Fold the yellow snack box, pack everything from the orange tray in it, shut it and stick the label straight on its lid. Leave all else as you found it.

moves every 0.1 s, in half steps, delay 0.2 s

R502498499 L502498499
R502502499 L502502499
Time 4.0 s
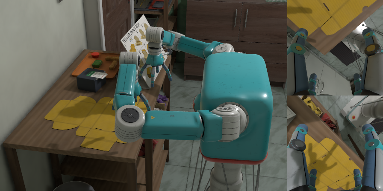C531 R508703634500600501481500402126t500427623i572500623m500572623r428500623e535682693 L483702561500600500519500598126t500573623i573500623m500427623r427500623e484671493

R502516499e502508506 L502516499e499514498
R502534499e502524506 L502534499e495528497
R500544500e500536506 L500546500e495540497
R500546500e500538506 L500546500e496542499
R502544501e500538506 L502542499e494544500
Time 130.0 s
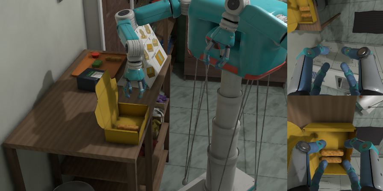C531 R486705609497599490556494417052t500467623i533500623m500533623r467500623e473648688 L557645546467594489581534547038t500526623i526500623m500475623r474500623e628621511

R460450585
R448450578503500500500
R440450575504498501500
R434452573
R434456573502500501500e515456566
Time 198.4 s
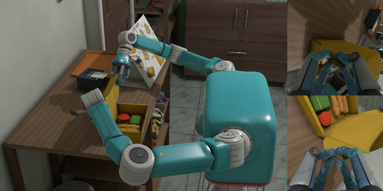C531 R466702623470575441408461496000t500492621i510500622m500505622r494500622e541694683 L454703554491573567415459534008t500511623i513500624m500490623r486500623e492679455

R524494479504558501500i469503475m499466465r535503464 L528496511497440503500t500499500i496500499m500502499r502500499
R521496476505558503500i469503475m499466465r535503464 L526498512499440504500t500489494i481500490m500515489r515500491
R515498471504556507500t500516489i469504475m499466465r535503464 L522502513500442508500t500480487i468500478m500527477r528500479
R510502466503556514500i470504475m499466465r535503464 L518506512501442512500t500476481i462500468m500533468r535500469
R505508464503554518500i470504475m499466465r535503464 L509508510502442516500t500476482i464500471m500532469r532500472
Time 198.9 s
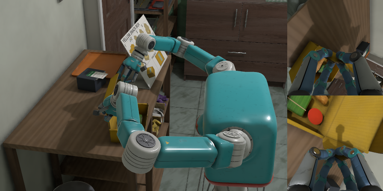C531 R471701618443577470420457542000t500492620i509500622m500505622r494500622e544686685 L460703556455574550412455487002t500510622i514500623m500495622r490500622e493667459

R496512462501552520500i470504475m499466465r535503464 L502512508505442519500i467500473m500532470
R490514459500552525500i470504475m499466465r535503464 L496518507506444523500t500477483i468500474
R479520458499550529500i470504476m499466465r535503464 L486524503509446529500
R470524456498542533500i470504476m499466465r535503464 L479530497510452530500
R470526462499528535500i470504475m499466464r535503463 L475534492510466532500
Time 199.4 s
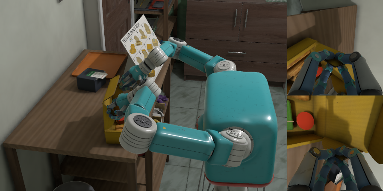C531 R471703610422562505460444573000t500492620i509500622m500505622r494500622e529687673 L462704558423559523439443445000t500509621i511500622m500495622r494500621e490665477

R476528471503514534500i470504475m499466464r535503463 L474538488507480533500
R485528481507502533500i470504476m499465464r535503464 L480538485502494532500
R493526489508494533500t500516490i470504476m499465464r535503464e500526498 L487540483500502531500e491524504
R501524498511486528500i471504476m499465464r535503464 L496538483495510528500i469499475m499532470e496516499
R509522504514484523500i471504476m499465464r535503463 L502534485492514525500e501498504
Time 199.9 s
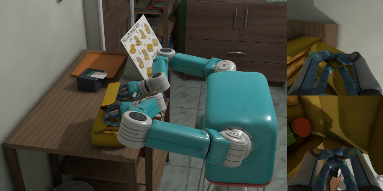C531 R464710603408534520493436576001t500492620i509500622m500506622r494500622e522695664 L457710556405529512471435430000t500508621i511500622m500495622r494500621e487671484

R509512504510488514500i471504476m499465463r535503463 L501526489493508514500e501492506
Ri471504477m499465464r535503464 Le499502504
Ri471504476m499465463r535503463 L495510495495498497500i470499476m499532470
Ri471504476m499465463r535503463 Li470499476m499532470
Ri471504476m499465463r535503463 Li470499476m498532470
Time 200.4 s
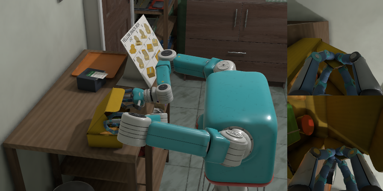C531 R466713603403519513496429571001t500492621i509500622m500506622r494500622e525698668 L458713554403514519477429433000t500508621i510500622m500495622r494500621e488670484

Ri471504476m499465463r535503463 L497508495t500483489i476499484m499526479r524500482
Ri471505476m499465463r535503463 L499506494498498499500t500494497i491500496m499510494r509500495e500496502
Ri471505477m499465463r535503463 L503504495500500500500t500501500i501500500m500499500r499500500e504488507
Ri471505477m499465463r535503463 L507506494t500502500i503500500m500498500r498500500e504488509
Rt500515489i471505477m499465463r535503463 L511506493t500503499i503500499m500497499r498500499
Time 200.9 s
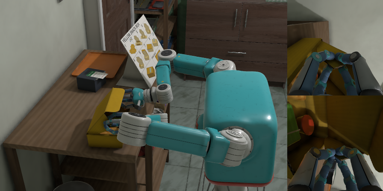C531 R465713603403519513496429571001t500492621i509500622m500506622r494500622e525698668 L458714554403513520476430433003t500510622i511500622m500494622r492500622e488669485

R502496500i471505477m499465463r535503463 L527502491498500499500t500503499i504500500m500497499r498500499
Ri471505477m499465463r535504463 L541498491t500513501i514500501m500483500r486500501
Rt500515490i471505477m499465463r535504463 L547496492499502496500t500516502i516500501m500476500r477500501
Ri471505477m499465463r535504463 L546496492498504492500m500482501r482500501
Ri471505477m499465463r535504463 L535496491497502488500t500507501m500491501r491500501
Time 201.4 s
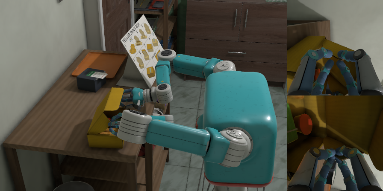C531 R465713603403519513495430571000t500492620i509500622m500505622r495500622e525698668 L466715552404516521474429434030t500523622i522500623m500479622r479500622e488669486

Ri471505477m499465463r535504463 L521496486497500482500e503484481
Rt500514491i471505477m499465463r535504463 L504494468497500474500e508476444
Ri471505477m499465463r535504463 L490490447496502468500e519468406
Ri471505477m499465463r535504463 L480486429495504464500e528482369
Ri471505477m499465462r535504463 L473482426494506462500e540492360
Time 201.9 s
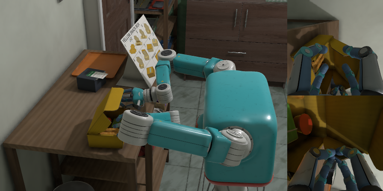C531 R465713603403519513495430571000t500492620i509500622m500505622r495500622e525698668 L470715545409535522459434437046t500529623i529500623m500470623r470500623e490664474

Ri471505477m499465462r535504463 L467484443501496456500
Ri471505477m499465462r535504463 L460486467506484453500
R502498500500500500500i471505477m499465462r535504463 L459488484508478450500
Ri471505477m499465462r535504463 L459488486510478450500
Ri471505477m499465462r535504463 L460490490517484452500
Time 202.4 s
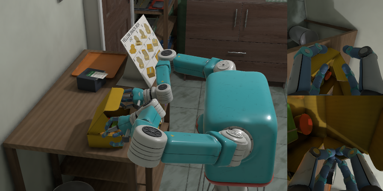C531 R465713603403519513496429571000t500492620i509500622m500505622r495500622e525698667 L459712531432572516441460430046t500529623i529500623m500470623r470500623e498661452

Ri471505478m499465462r535504463 L460494496523492455500
Ri471506478m499465462r535504463 L458498505531502461500
Ri471506478m499465462r535504463 L458502513541510467500e499532480
Rt499514492i471506478m499465462r535504463 L459504517545512468500
Ri471506478m499465462r535504463 L457502519546512470500
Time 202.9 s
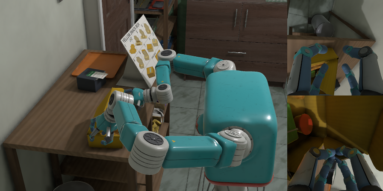C531 R465713603403519513496429571000t500492620i509500623m500505622r495500622e525698667 L448713533463585538434505425046t500529623i529500623m500470623r470500623e499666447

Ri471506478m499465462r535504463 L458502521546512470500
Ri472506477m499465461r535504462 L458504521546514470500
Ri472506477m499465461r535504462 L460504521546514470500
Ri472506477m499465461r535504462 L464506520542512473500
Ri472506478m499465461r535504462 L478502512527508483500
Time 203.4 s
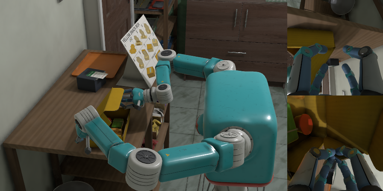C531 R465713603403519513496429571001t500491621i509500622m500505622r495500622e525698667 L438714539490570570435549442046t500529623i529500623m500470623r470500623e494682449

Ri472506478m499465461r535504462
Ri472506478m499465461r535504462 L502496501502500499500
Ri472506478m499465461r535504462
Ri472506478m499465461r535504462 L502498506t500504500i504500501m500497500r496500500
Rt499513491i472506478m499465461r535504462 L500502533t500509500i509500501m500491500r491500500
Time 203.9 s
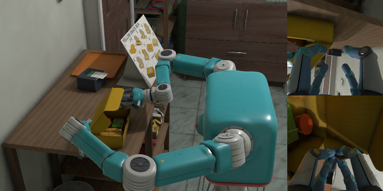C531 R465713603403519513495429571001t500491621i509500622m500505622r495500622e525698667 L436715541498562579438561451046t500530623i529500623m500470623r470500623e492688452

Ri472506478m499465461r535504462 L501508562500498500500i509500500m500492500
Ri472506478m499465461r535504462 L506510564
Rt499513492i472506478m499465461r535504462 L511510549
Ri472506478m499465461r535504462 L515510527
Ri472506478m499464460r535504462 L520512513
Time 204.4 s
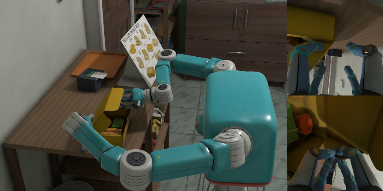C531 R465713603403519513495429571001t500492620i509500622m500505622r495500622e525698667 L436717553497562579438561450063t500538623i538500623m500462623r462500623e489689460

Ri472506478m499464460r535504462 L515514502
Ri472506478m499464460r535505462 L508512500
Ri472507478m499464460r535505462 L504512501
R500496500i472507478m499464460r535505462 L506516500498500500500i501500501
Ri472507478m499464460r535505462
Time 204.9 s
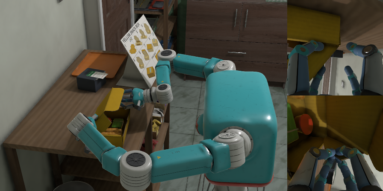C531 R466714603403520513495429571001t500491620i509500622m500505622r495500622e525698667 L439720555497561579438561450065t500538623i538500623m500460623r461500623e489690459

Ri472507478m499464460r535505462
Ri472507478m499464460r535505462 Lm500502500
Ri472507478m499464460r535505462
Rt500510494i478502485m499470472r530502473 Li503500501
R501498502t500503498i492502496m499488492r512502493 Lm500503500
R502500501t500499500i501500500m500501500r499500500
R507500502t500498500i502500500m500502500r498500500 Li504500502
R509500502t500497500i503500500m500503500r498500499 Li505500502m500504500
